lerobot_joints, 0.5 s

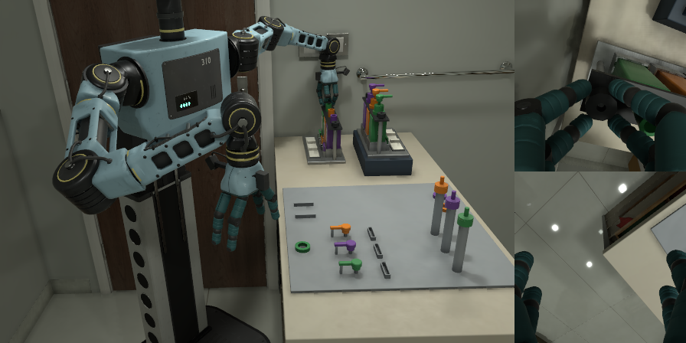R joints 56 45 -44 104 70 -114 -44, 470 -231 247, 0 0 -100, 0 100 0, 112, tips 19 -66 131, 19 66 131, -19 66 131, -19 -66 131. L joints 80 118 -108 51 112 -72 73, 40 777 161, 0 0 -100, 81 -58 0, 14, tips 19 15 131, 19 -15 131, -19 -15 131, -19 15 131. Torso joints 787. Base. Camera 983 -803 720, -58 69 -43, 78 63 -4
{"right_j1.pos": 55.5, "right_j2.pos": 44.8, "right_j3.pos": -44.1, "right_j4.pos": 104.4, "right_j5.pos": 70.2, "right_j6.pos": -113.9, "right_j7.pos": -44.3, "right_grip.pos": 100, "right_thumb_x.pos": 18.6, "right_thumb_y.pos": -65.9, "right_thumb_z.pos": 131.2, "right_index_x.pos": 18.6, "right_index_y.pos": 65.7, "right_index_z.pos": 131.2, "right_middle_x.pos": -18.6, "right_middle_y.pos": 65.7, "right_middle_z.pos": 131.2, "right_ring_x.pos": -18.6, "right_ring_y.pos": -65.7, "right_ring_z.pos": 131.2, "left_j1.pos": 79.7, "left_j2.pos": 117.5, "left_j3.pos": -108.3, "left_j4.pos": 50.8, "left_j5.pos": 112.0, "left_j6.pos": -72.4, "left_j7.pos": 73.2, "left_grip.pos": 13, "left_thumb_x.pos": 18.7, "left_thumb_y.pos": 14.9, "left_thumb_z.pos": 131.2, "left_index_x.pos": 18.6, "left_index_y.pos": -15.3, "left_index_z.pos": 130.7, "left_middle_x.pos": -18.6, "left_middle_y.pos": -15.0, "left_middle_z.pos": 131.1, "left_ring_x.pos": -18.6, "left_ring_y.pos": 15.0, "left_ring_z.pos": 131.0, "t1.pos": 786.7, "forward.pos": 0.0, "left.pos": 0.0, "turn_left.pos": 0.0}

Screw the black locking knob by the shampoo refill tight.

{"right_j1.pos": 55.5, "right_j2.pos": 44.8, "right_j3.pos": -44.1, "right_j4.pos": 104.5, "right_j5.pos": 70.2, "right_j6.pos": -113.9, "right_j7.pos": -44.3, "right_grip.pos": 100, "right_thumb_x.pos": 18.6, "right_thumb_y.pos": -65.8, "right_thumb_z.pos": 131.2, "right_index_x.pos": 18.6, "right_index_y.pos": 65.7, "right_index_z.pos": 131.2, "right_middle_x.pos": -18.6, "right_middle_y.pos": 65.7, "right_middle_z.pos": 131.2, "right_ring_x.pos": -18.6, "right_ring_y.pos": -65.7, "right_ring_z.pos": 131.2, "left_j1.pos": 79.8, "left_j2.pos": 117.5, "left_j3.pos": -108.3, "left_j4.pos": 50.7, "left_j5.pos": 112.0, "left_j6.pos": -72.4, "left_j7.pos": 73.2, "left_grip.pos": 4, "left_thumb_x.pos": 18.7, "left_thumb_y.pos": 12.2, "left_thumb_z.pos": 131.5, "left_index_x.pos": 18.6, "left_index_y.pos": -8.1, "left_index_z.pos": 131.8, "left_middle_x.pos": -18.6, "left_middle_y.pos": -8.2, "left_middle_z.pos": 131.3, "left_ring_x.pos": -18.6, "left_ring_y.pos": 7.4, "left_ring_z.pos": 131.1, "t1.pos": 786.7, "forward.pos": 0.0, "left.pos": 0.0, "turn_left.pos": 0.0}
